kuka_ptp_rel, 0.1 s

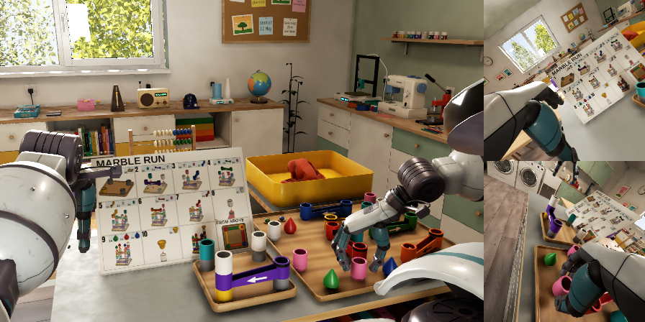R joints 142 66 -109 133 74 -48 29, 599 -150 47, 1 0 -100, 70 71 0, 43, tips 21 26 153, 34 90 155, 9 89 154. L joints 116 74 -62 101 81 -60 12, 807 445 205, 20 -6 -98, -94 26 -21, 119, tips 22 14 152, 30 -130 154, 6 -130 154. Torso joints 272. Camera -97 578 604, 83 -47 -29, -49 -87 1

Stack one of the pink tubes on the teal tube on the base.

R: GRIP(34.2)
R: SET_index({index_x 0.0, index_y 1.1, index_z 0.0})
R: SET_middle({middle_x 0.0, middle_y 1.3, middle_z 0.0})
